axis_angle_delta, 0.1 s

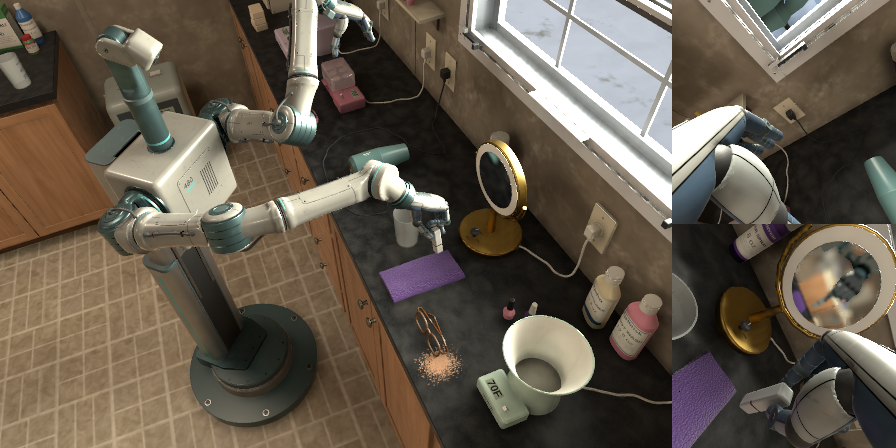R 714 101 168, 33 -25 -91, 64 77 1, 1, tips 15 35 122, 15 68 123, 6 35 84, -8 30 76, -18 32 68. L 369 472 406, 0 0 -100, -59 -81 0, 93, tips 15 10 122, 21 -103 119, 4 -105 123, -13 -106 119, -28 -102 98. Camera 915 -683 1135, -34 57 -75, 91 40 -11

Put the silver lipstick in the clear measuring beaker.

right position: -4.0 3.5 1.0; rotation: -0.01 0.34 -0.94 8.5; gripper: 0.0; thumb: 0.0 0.1 0.0; index: 0.0 -0.1 0.0; middle: 0.0 0.0 0.1; ring: 0.0 0.0 0.0; little: 0.0 0.0 0.0
left position: 0.0 0.0 0.0
